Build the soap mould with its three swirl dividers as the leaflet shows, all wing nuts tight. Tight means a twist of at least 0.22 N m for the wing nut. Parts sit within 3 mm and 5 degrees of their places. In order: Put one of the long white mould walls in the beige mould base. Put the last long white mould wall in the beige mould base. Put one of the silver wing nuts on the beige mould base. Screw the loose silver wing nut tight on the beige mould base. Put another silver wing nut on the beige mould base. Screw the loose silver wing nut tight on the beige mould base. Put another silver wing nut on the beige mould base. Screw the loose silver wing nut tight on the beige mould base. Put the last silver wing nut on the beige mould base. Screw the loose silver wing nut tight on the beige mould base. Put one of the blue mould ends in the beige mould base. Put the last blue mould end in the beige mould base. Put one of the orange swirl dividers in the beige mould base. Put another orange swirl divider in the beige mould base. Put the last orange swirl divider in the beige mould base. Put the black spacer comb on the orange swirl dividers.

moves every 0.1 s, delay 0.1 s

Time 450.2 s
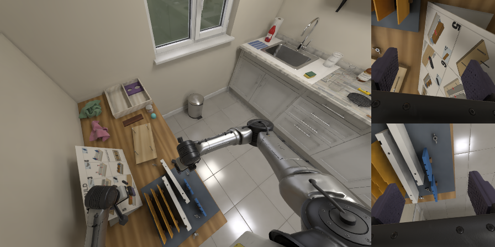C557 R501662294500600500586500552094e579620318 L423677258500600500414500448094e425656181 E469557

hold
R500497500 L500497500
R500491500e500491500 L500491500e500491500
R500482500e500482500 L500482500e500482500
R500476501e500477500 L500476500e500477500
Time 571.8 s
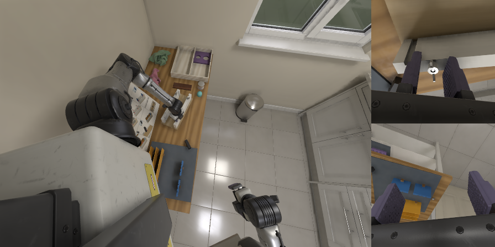C569 R557659223500600500534500406094e566617142 L485718345500600500566500575034e431612362 E570569

hold
L500493499500502500500
L499486497
L499477494500502500500
L498473487500502501500
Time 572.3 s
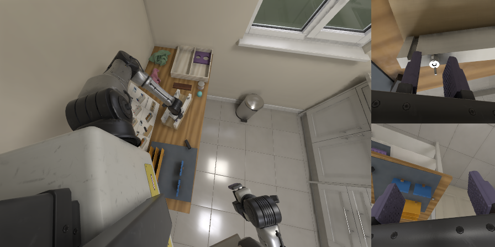C569 R557659223500600500534500406094e566617142 L484715345501600500567500574034e430610363 E570569

L496478473500505500500
L493489459500508500512
L490497448500510500500
L491500445500511500500
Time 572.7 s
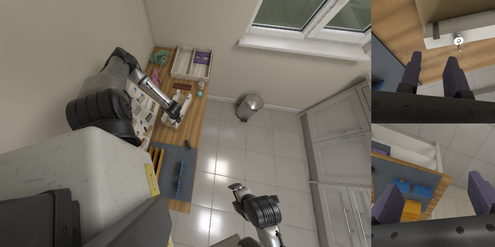C569 R557659223500600500534500406094e566617142 L482706332500600500573500568034e428607364 E570569

L490501444499511500500
L491500444500511500500
L490500443500511501500
L490500443500511501500
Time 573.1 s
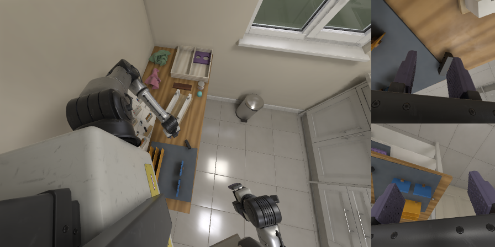C569 R557659223500600500534500406094e566617142 L478706308500600500584500555046e428617358 E570569

L491500444500511500500
L490500444500511500500
L490501444500511500500
L491500444499511500500
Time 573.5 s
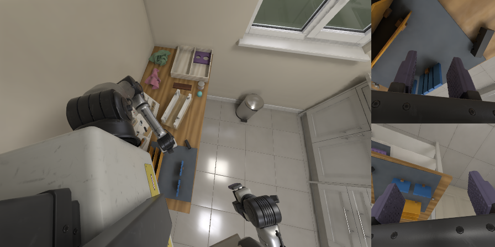C569 R557659223500600500534500406094e566617142 L474706284500600500591500541046e428631347 E570569

L491500443499511500500
L490500444500511500500
L490500444500511500500
L491500444500511500500
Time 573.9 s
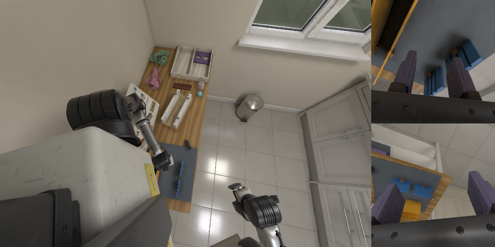C569 R557659223500600500534500406094e566617142 L470706260500600500597500525046e430644332 E570569

L491500444500511500500e511524457
L490500444500511500500
L491500445500511500500
L490500444500511500500
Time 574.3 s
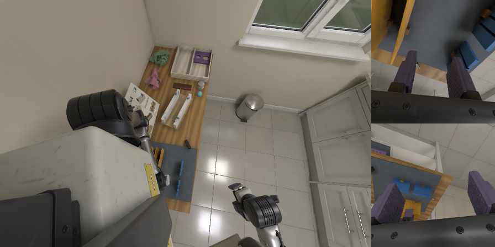C569 R557659223500600500534500406094e566617142 L466707236500600500600500509046e434654314 E570569

L491501445500511500500
L491505447500511501500
L492514454500509501500
L493524463499507500500
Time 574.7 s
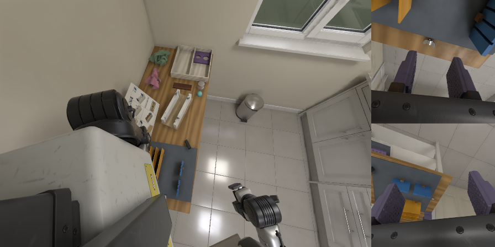C569 R557659223500600500534500406094e566617142 L462708213500600501600500493046e437660294 E570569

L496531476499505500500
L498535486499503500500
L499536494
L499534498
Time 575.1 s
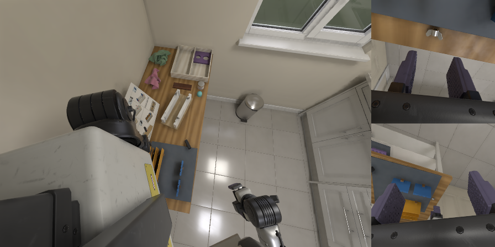C569 R557659223500600500534500406094e566617142 L461722204500600500599500487046e440661282 E570569

L500526500500500500500
L500518501
L500509501
hold
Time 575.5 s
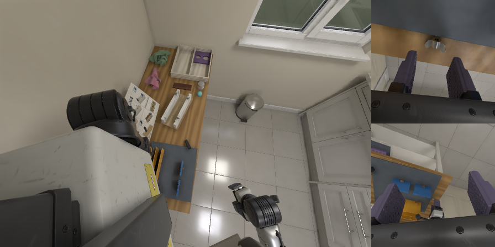C569 R557659223500600500534500406094e566617142 L460731204500600500599500486046e441661279 E570569

hold
L500506500
L499513500500499501500
L499517500
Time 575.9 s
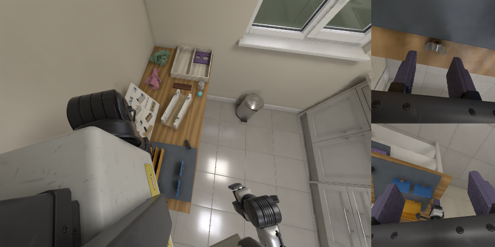C569 R557659223500600500534500406094e566617142 L460734204500600500599500487046e442661279 E570569

L499518500
L500514500500499500500
L500509500
hold
